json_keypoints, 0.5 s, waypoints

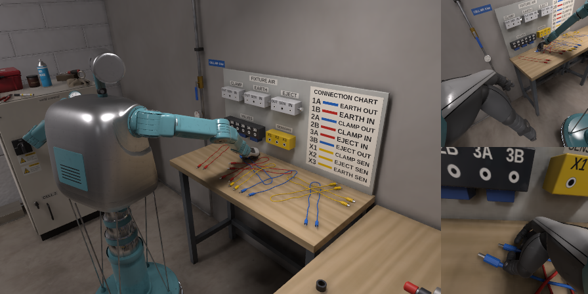R 692 -331 -3, 39 42 -82, 74 -68 0, 12, tips 17 28 106, 18 66 107, 6 43 74. L 306 350 230, -17 -38 -91, -91 42 0, 96, tips 15 12 123, 21 -106 124, 4 -106 125. Base. Camera -717 -1038 790, 77 49 -41, 51 -86 -6
{"right": {"points": [644.7, -381.4, 95.6, 679.9, -320.2, -2.7, 703.2, -341.6, -2.6], "thumb": [17.4, 28.1, 106.4], "index": [17.6, 65.9, 107.4], "middle": [6.3, 43.5, 74.1]}, "left": {"points": [327.0, 395.8, 339.2, 253.4, 374.0, 230.2, 358.8, 325.5, 230.5], "thumb": [15.2, 12.0, 123.1], "index": [21.2, -105.7, 124.2], "middle": [4.1, -106.2, 125.3]}, "base": [0.0, 0.0, 0.000]}

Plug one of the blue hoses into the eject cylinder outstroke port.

{"right": {"points": [644.9, -379.5, 92.7, 683.5, -321.6, -5.7, 700.3, -337.0, -5.6], "thumb": [17.4, 33.1, 106.3], "index": [18.8, 57.5, 107.6], "middle": [6.2, 43.6, 75.0]}, "left": {"points": [327.7, 395.8, 339.0, 254.0, 374.0, 230.1, 359.4, 325.5, 230.3]}}
